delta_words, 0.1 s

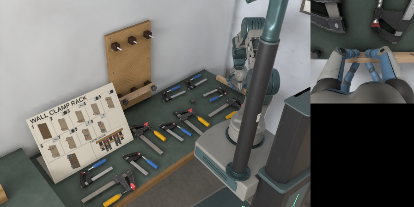R 497 1091 1572, 18 97 16, 6 -17 98, 28, tips 0 -22 157, 23 0 156, 0 25 157, -25 0 157. Base. Camera 1119, 0 61 79, 100 0 0

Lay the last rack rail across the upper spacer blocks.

R right 0 close 15t500514494i481500490m500480491r521500490 B500500500
